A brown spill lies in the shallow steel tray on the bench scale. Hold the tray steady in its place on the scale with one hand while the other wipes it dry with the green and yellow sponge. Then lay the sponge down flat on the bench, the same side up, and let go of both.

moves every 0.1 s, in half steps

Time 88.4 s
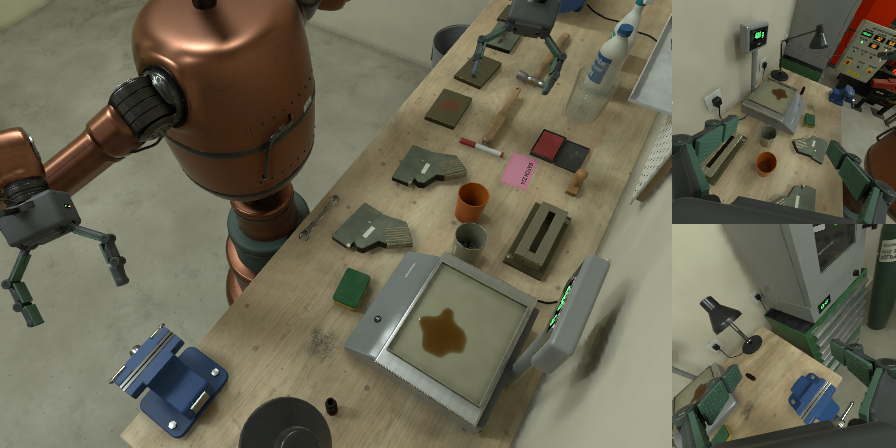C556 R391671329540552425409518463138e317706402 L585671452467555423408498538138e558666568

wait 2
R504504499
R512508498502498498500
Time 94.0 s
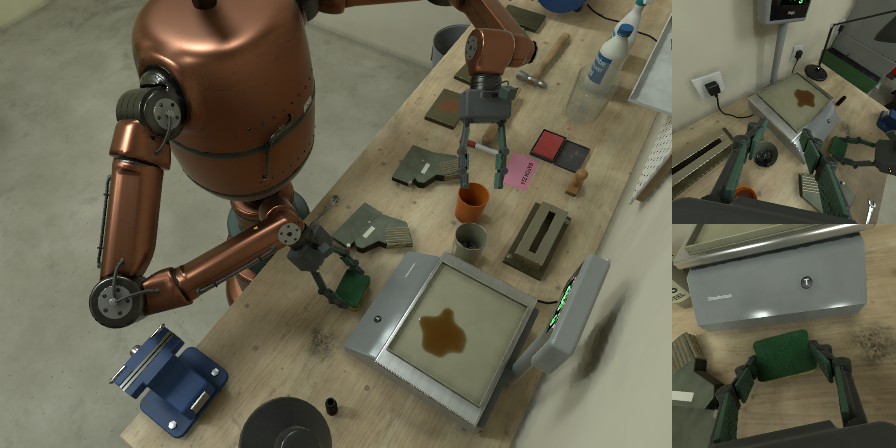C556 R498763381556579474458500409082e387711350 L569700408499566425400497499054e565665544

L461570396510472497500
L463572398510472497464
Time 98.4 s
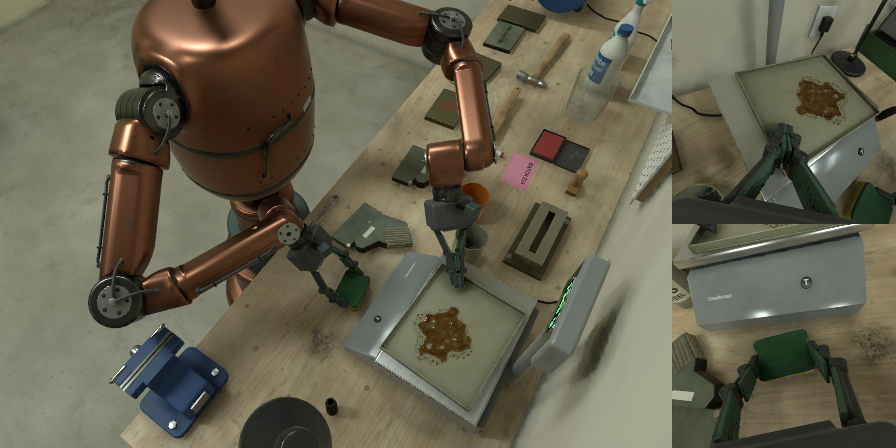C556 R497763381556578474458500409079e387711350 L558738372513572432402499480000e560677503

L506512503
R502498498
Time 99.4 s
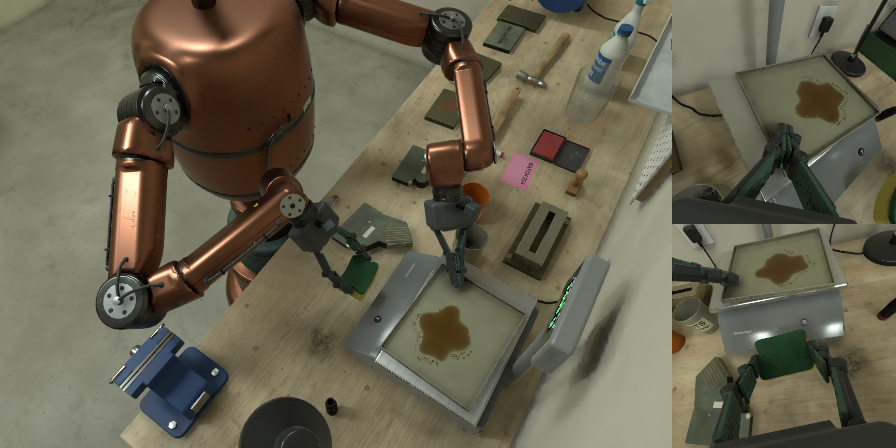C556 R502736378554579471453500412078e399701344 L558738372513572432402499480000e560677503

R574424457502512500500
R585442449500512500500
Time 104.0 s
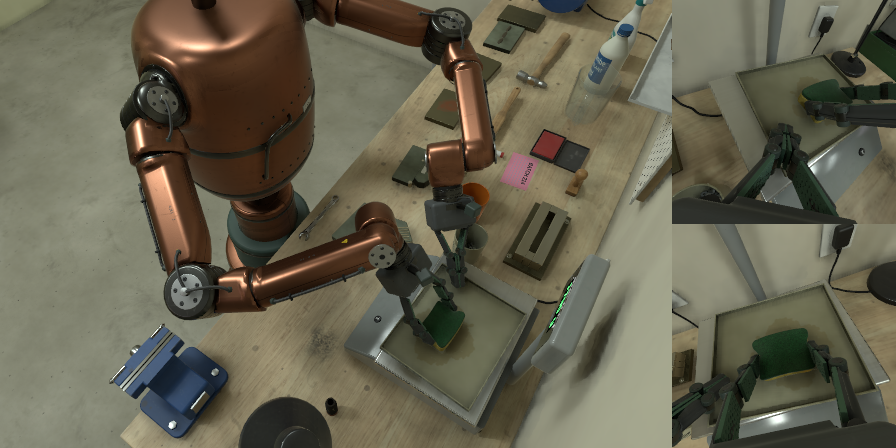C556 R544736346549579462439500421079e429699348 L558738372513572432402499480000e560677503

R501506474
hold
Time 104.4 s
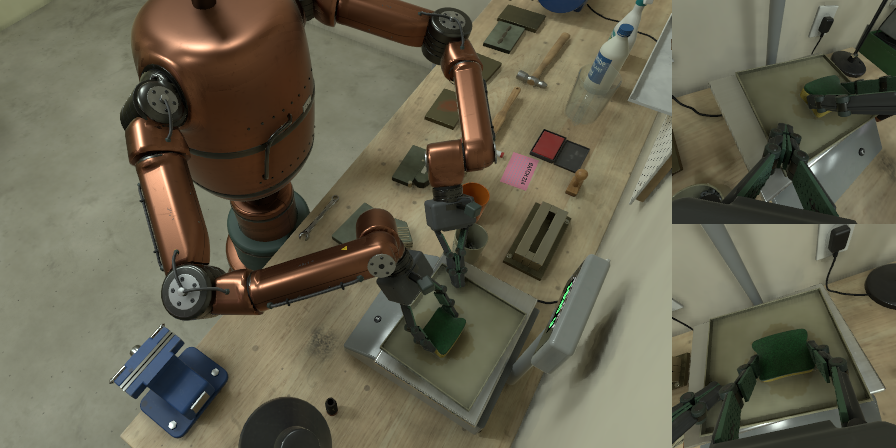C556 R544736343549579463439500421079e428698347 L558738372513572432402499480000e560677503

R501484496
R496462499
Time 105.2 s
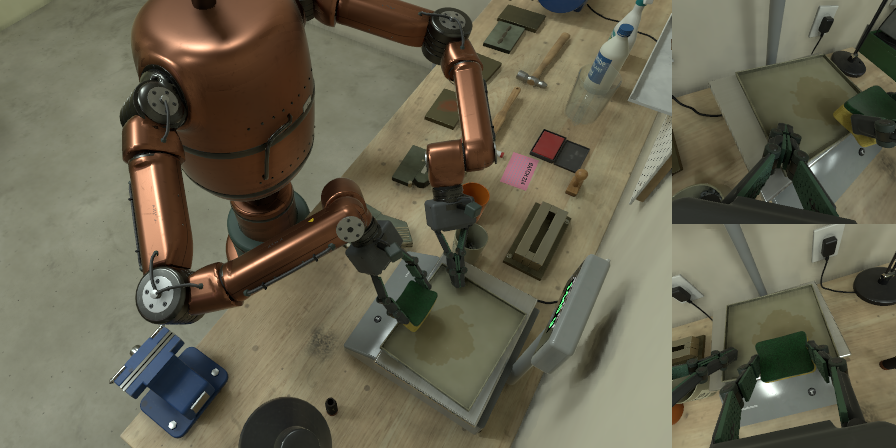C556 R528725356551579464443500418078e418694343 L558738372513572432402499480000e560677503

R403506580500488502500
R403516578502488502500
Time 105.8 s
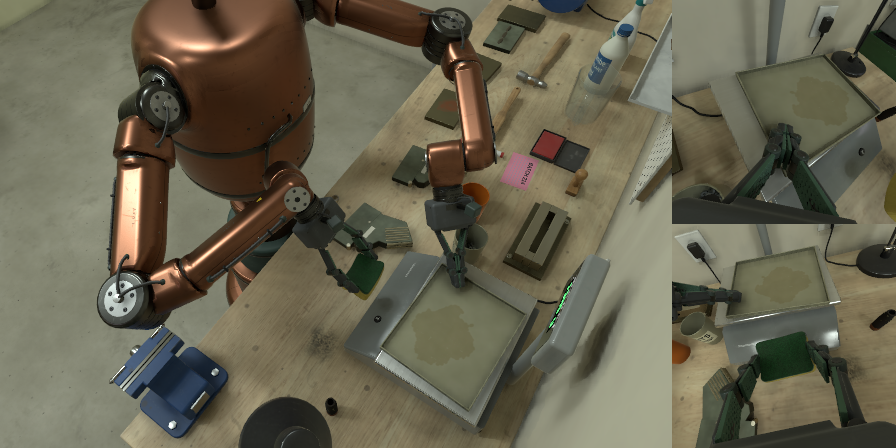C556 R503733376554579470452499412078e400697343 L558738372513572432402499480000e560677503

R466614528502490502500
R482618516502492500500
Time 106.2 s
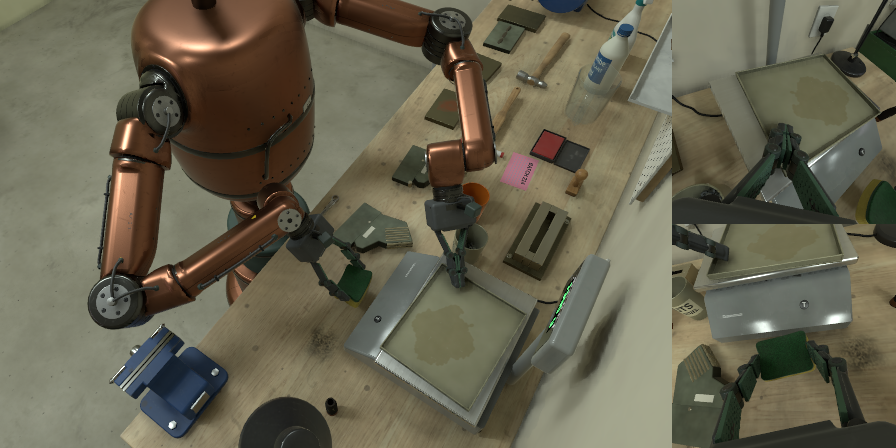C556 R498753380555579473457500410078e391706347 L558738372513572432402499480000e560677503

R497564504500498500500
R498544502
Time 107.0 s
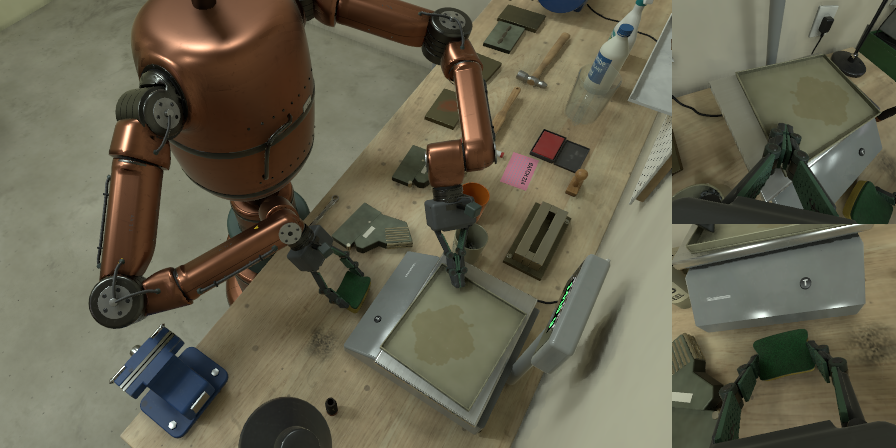C556 R497763381556579473458499409081e388710349 L558738372513572432402499480000e560677503

hold
hold
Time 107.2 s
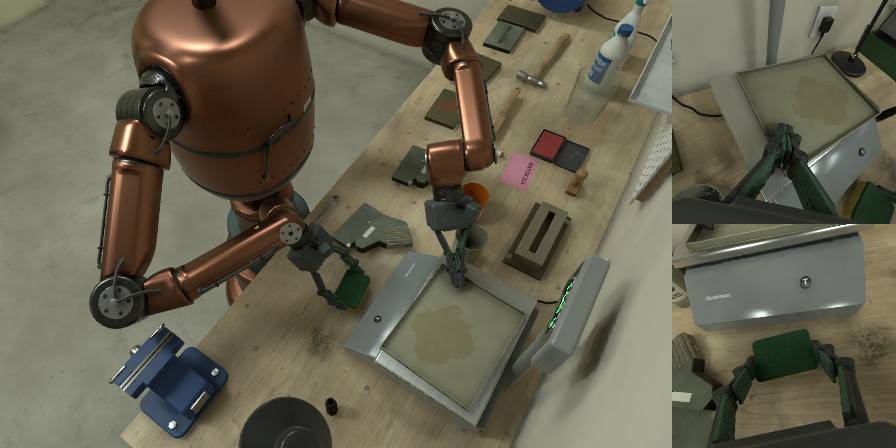C556 R497763381555579473458499409094e388710350 L558738372513572432402499480000e560677503

hold
hold
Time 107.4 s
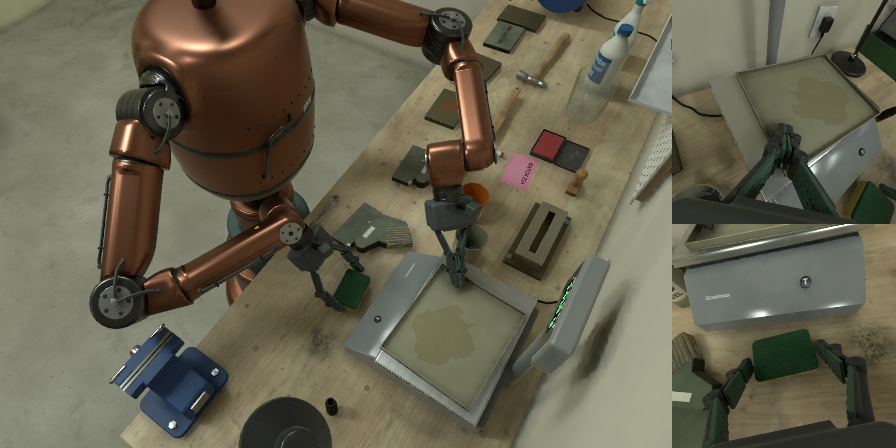C556 R497763381555579473458499409110e388710349 L558738372513572432402499480000e560677503

hold
hold
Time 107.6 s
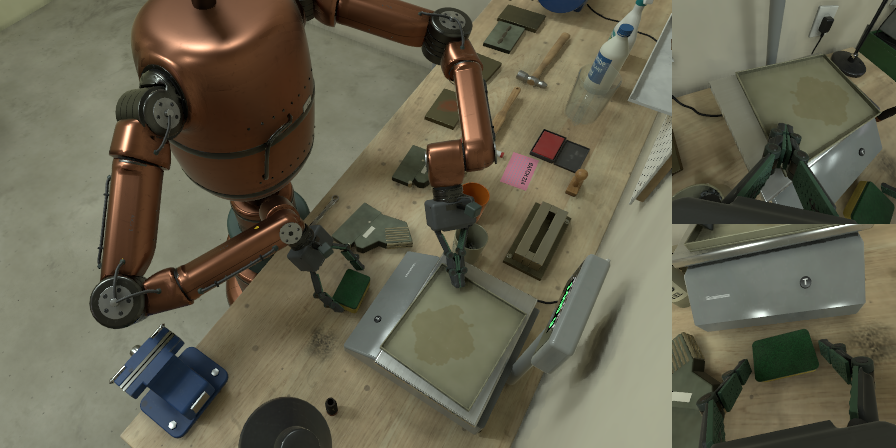C556 R497763381555579473458499409113e388710349 L558738372513572432402499480000e560677503

R500498498500500500505 L503508504
R500486498 L503494508
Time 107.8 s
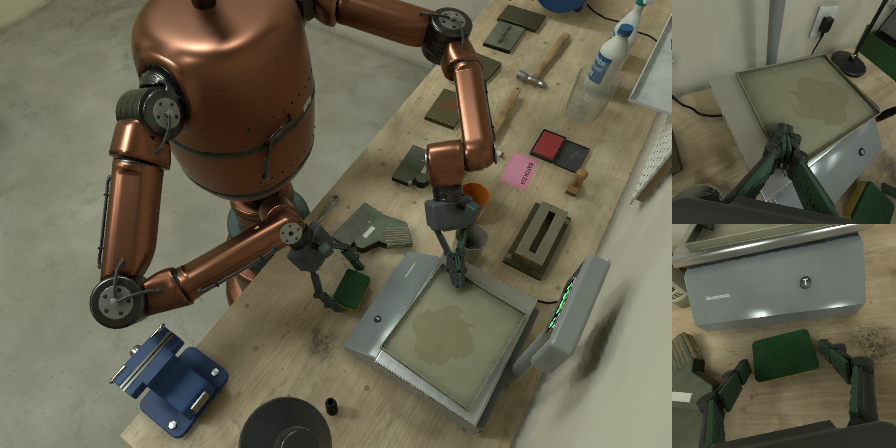C556 R497763381555579473458499409114e388710349 L558738372513572432402499480000e560677503

R500470500500500500509 L502476514502498498508
R500448502 L499450526
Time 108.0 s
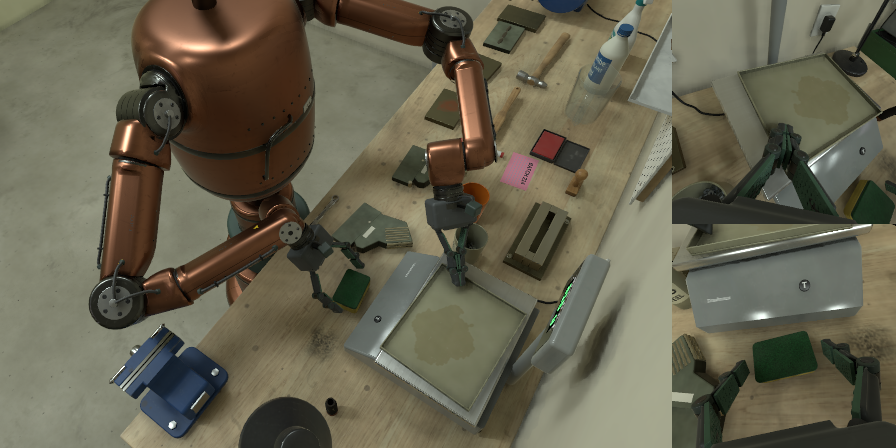C556 R497761380555579473458499409122e388709349 L559738373514573433402500480000e560676504

R495432505500500500507 L493426535500500500523
R489420505e513458479 L488416549
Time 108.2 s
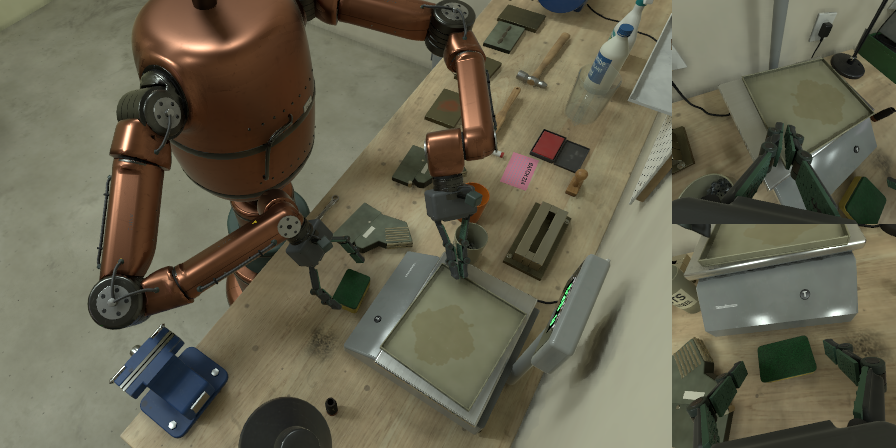C556 R497755381555579474458499409127e389707348 L558731376514572432402500479010e562672507

R485416506500500500507e513454479 L487418557500502500532
R485420506e511456479 L486424561
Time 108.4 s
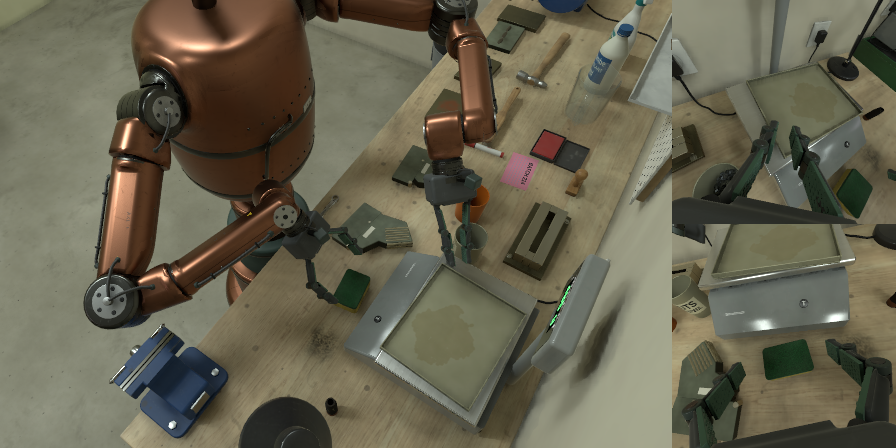C556 R496747381555579473458499409132e390702345 L557724381514572432402500480027e563667511

R485430510 L488432557500500500533
R487446508 L490448547
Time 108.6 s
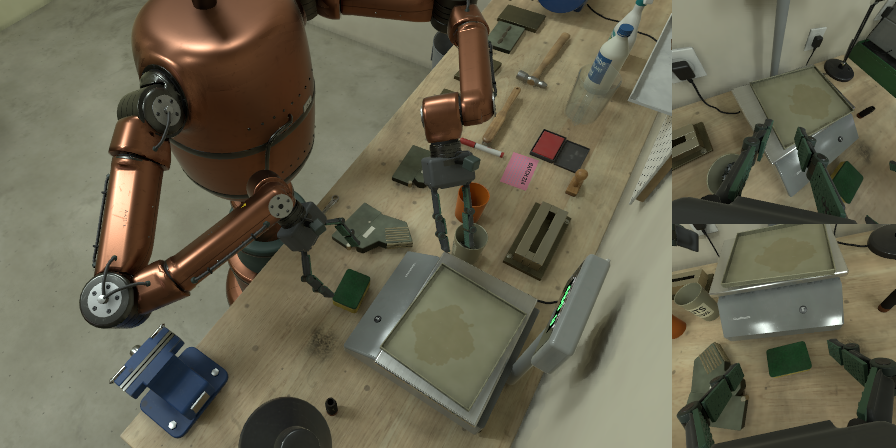C556 R494740382556579474458500409134e391699344 L556717387514572432402500480045e564664517

R489464505 L492466533
R494482501 L494482517
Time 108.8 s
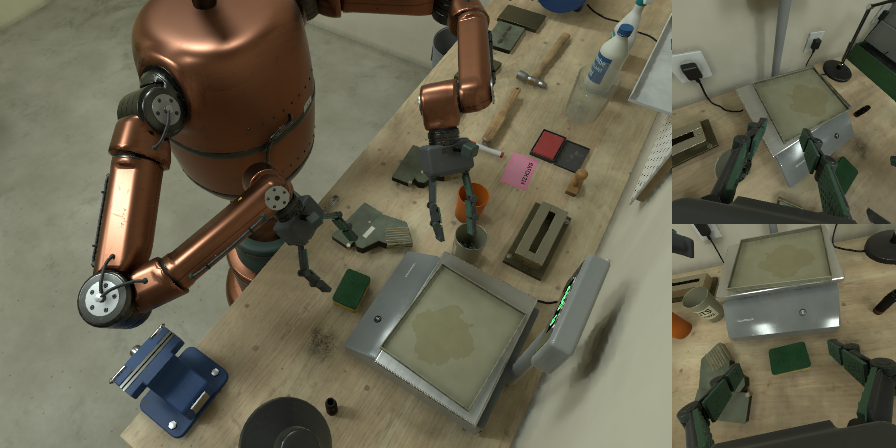C556 R493736383555579474458499409134e392697343 L555713390514572432402500479060e565661520

hold
hold
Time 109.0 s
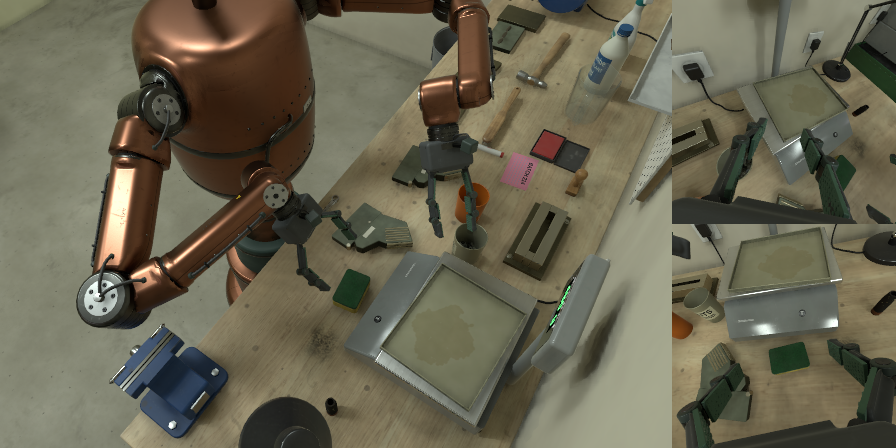C556 R493736382555579474458499409134e391696343 L555712391514572432402500480060e565661521

hold
hold
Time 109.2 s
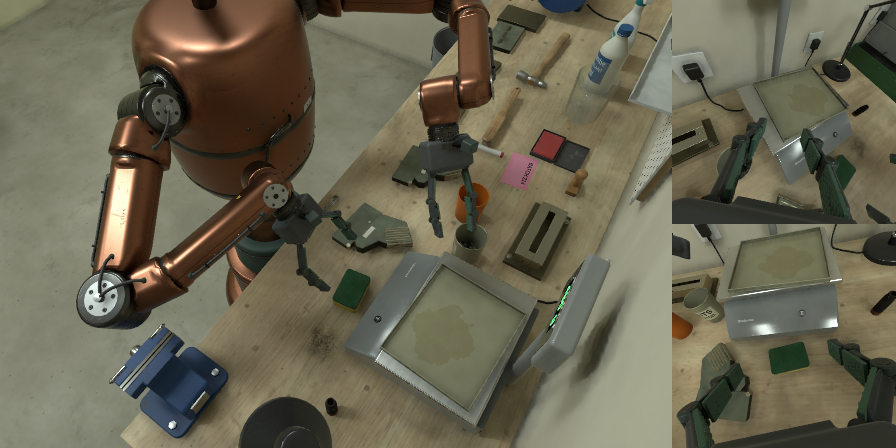C556 R493736382555579474458499409134e392696343 L555712391514572432402500480060e565661521

hold
hold
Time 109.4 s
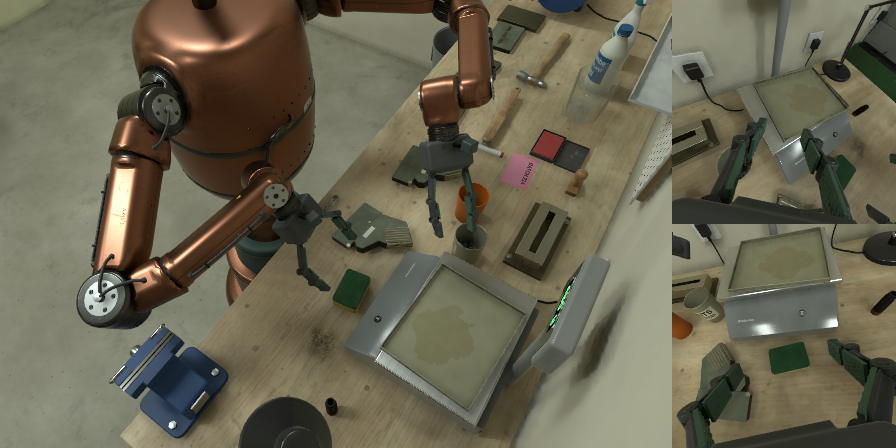C556 R493736382555579474458499409134e392696343 L555712391514572432402500480060e565661521

hold
hold
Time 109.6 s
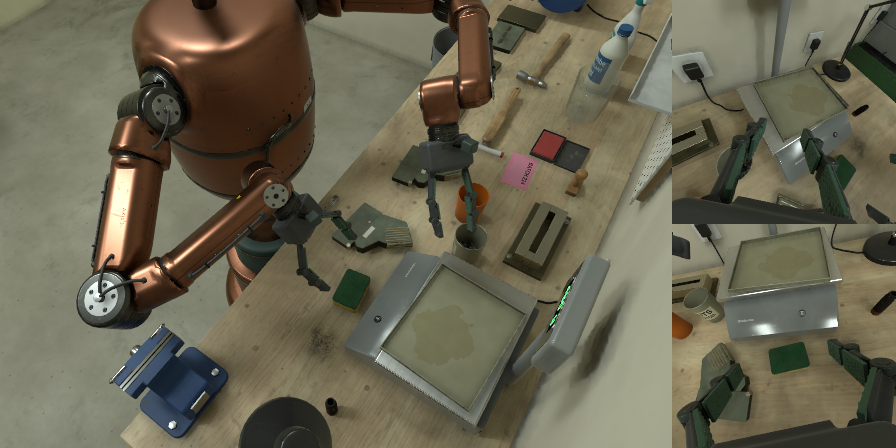C556 R493736382555579474458499409134e392696343 L555712391514572432402500480060e565661521

R500498502
hold
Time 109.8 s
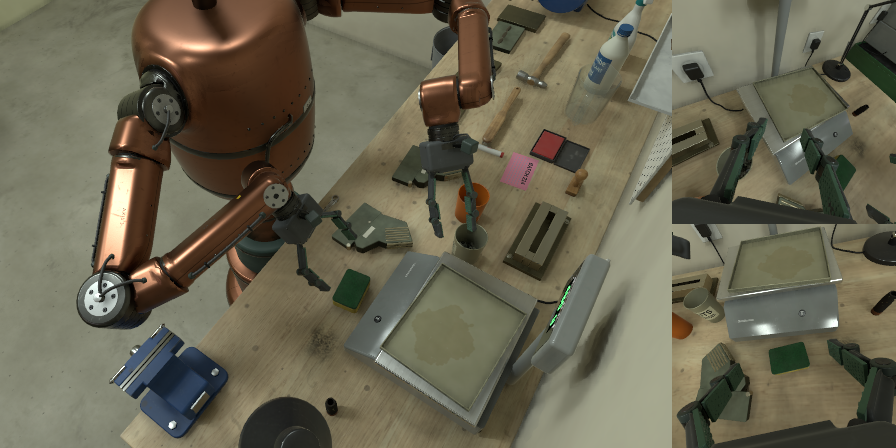C556 R493736382555579474458499409134e392696343 L555712391514572432402500480060e565661521

hold
hold
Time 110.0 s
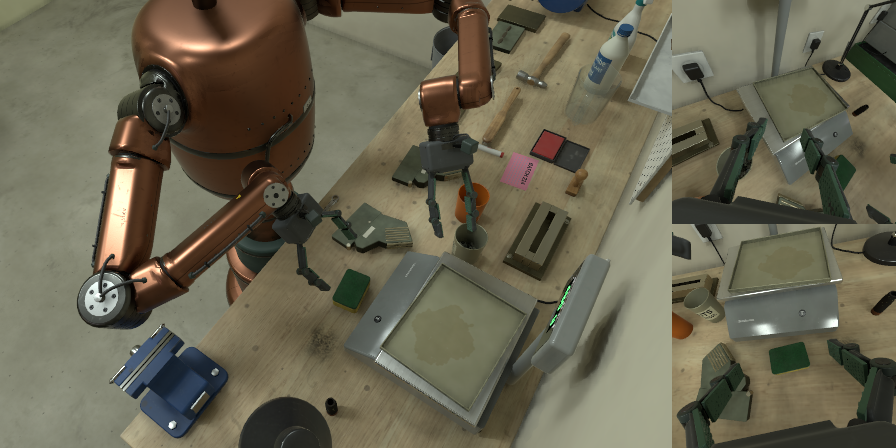C556 R493735383555579474458499409134e392696343 L555712391514572432402500480060e565661521

hold
hold
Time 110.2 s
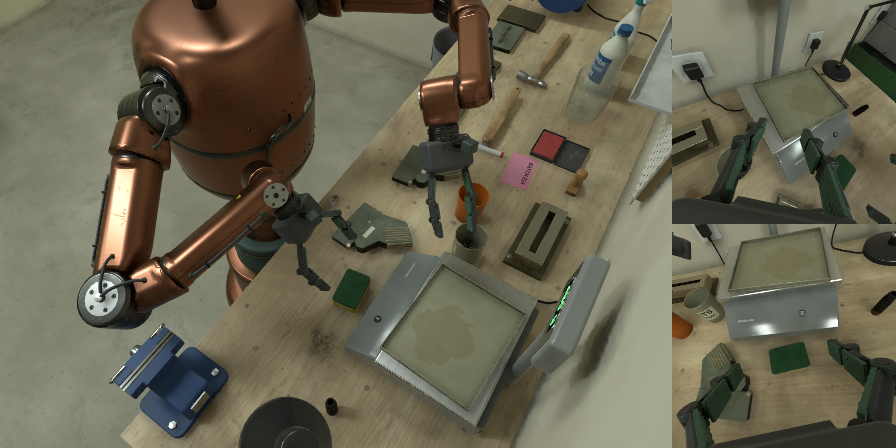C556 R493735383555579474458499409134e392696343 L555712391514572432402500480060e565661521

hold
hold
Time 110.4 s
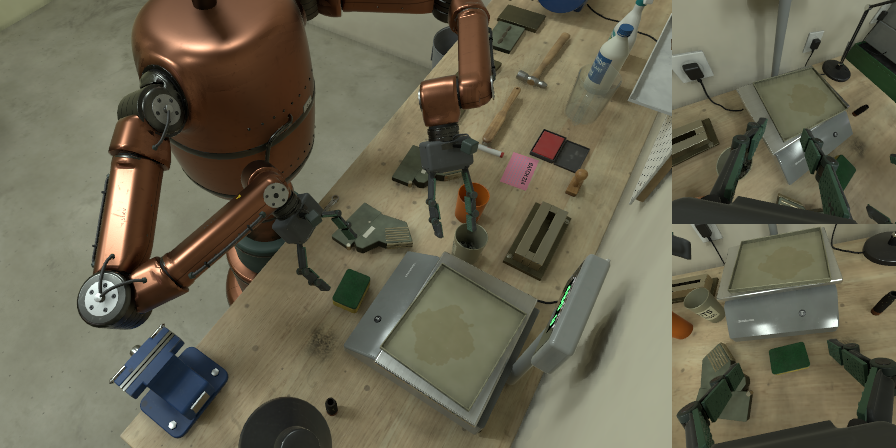C556 R493735383555579474458499409134e392696343 L555712391514572432402500480060e565661521

done
